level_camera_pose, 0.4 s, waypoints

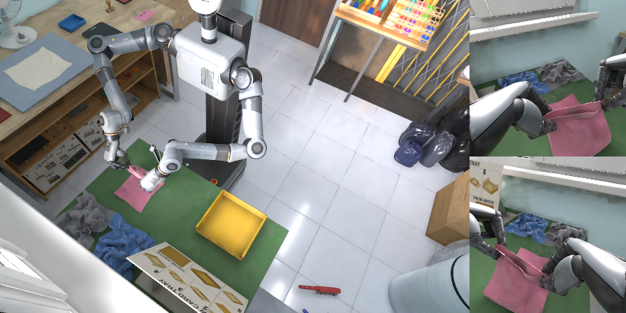R -400 1155 656, 45 88 -12, -50 14 -85, 0, tips 17 33 124, 24 48 124, 6 48 125, -14 43 56. L -297 1153 579, -31 88 35, 56 -13 82, 0, tips 17 -33 125, 24 -49 124, 6 -48 125, -14 -43 57. Base. Camera 1274, 7 84 53, 100 -8 0
R400789414545588488450514415000t500500500i500500500m500500500r500500500 L426788395469588535556487582000t500500500i500500500m500500500r500500500 B500500500

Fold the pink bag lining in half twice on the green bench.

R393806403557582509453541422000t502520494i499491497m500492496r500499500 L420806381483582555551460576000t501480493i499510496m500508495
